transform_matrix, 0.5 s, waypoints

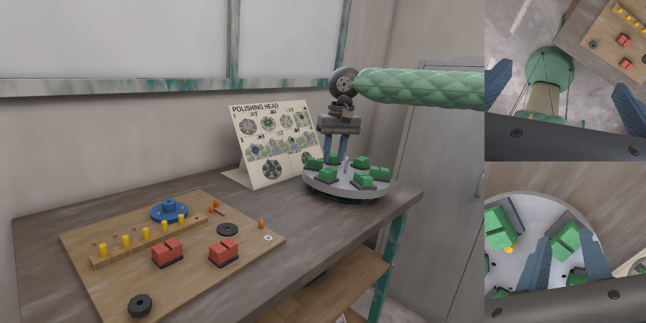R 375 -741 154, 0 0 -100, 85 53 0, 32. L 639 -24 532, 0 0 -100, 0 -100 0, 110. Camera 272 71 401, 42 -84 -33, -89 -45 4
right matrix: -0.531 0.847 0.000 0.375 0.847 0.531 0.000 -0.741 0.000 0.000 -1.000 0.154; gripper: 0.032
left matrix: 1.000 0.000 -0.002 0.639 0.000 -1.000 0.002 -0.024 -0.002 -0.002 -1.000 0.532; gripper: 0.110

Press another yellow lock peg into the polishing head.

right matrix: -0.326 0.945 -0.004 0.506 0.945 0.326 -0.001 -0.583 0.000 -0.004 -1.000 0.132; gripper: 0.029
left matrix: 1.000 0.000 -0.002 0.638 0.000 -1.000 0.002 -0.024 -0.002 -0.002 -1.000 0.532
